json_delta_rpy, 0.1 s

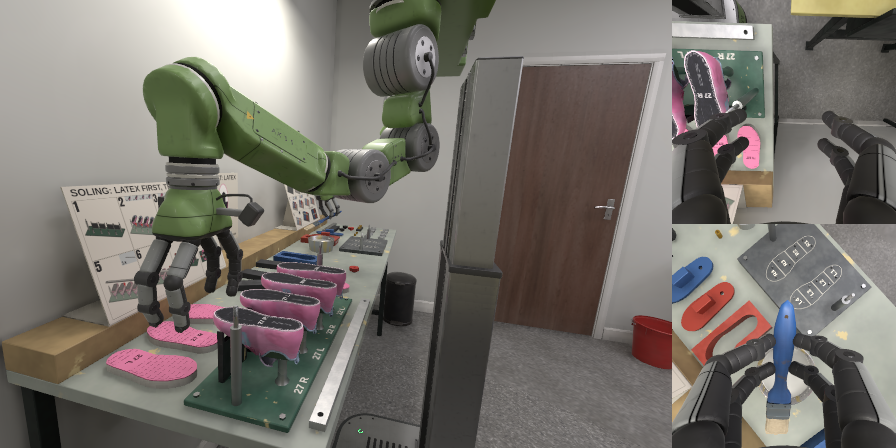R 423 -617 978, -24 -31 -92, -78 63 -1, 17, tips 19 -16 146, 18 17 146, -18 12 146, -18 -18 145. L 298 536 1035, 1 0 -100, 0 100 0, 84, tips 18 50 146, 18 -50 146, -18 -51 146, -18 50 146. Base. Camera 34 865 1219, 23 -95 -18, -97 -25 5

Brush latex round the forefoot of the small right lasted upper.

{"right": {"position": {"x": -2.6, "y": -10.3, "z": 7.1}, "rotation": {"roll": -1.1, "pitch": 1.2, "yaw": 3.2}, "grip": 0.02}}
